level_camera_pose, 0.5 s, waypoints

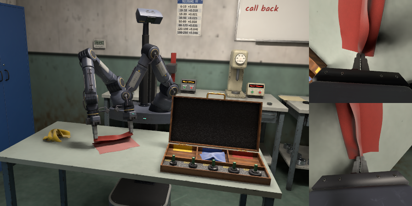R -329 570 1420, 14 96 -24, 49 -28 -82, 2. L -130 570 1539, 14 96 -24, -49 28 83, 2. Base. Camera 636, 1 24 97, 100 -3 0
R418643605514596476549472418002 L468643635514596476451528583002 B500500500

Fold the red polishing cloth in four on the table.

R421646600515595474549470418000 L471646629515596475451530582000
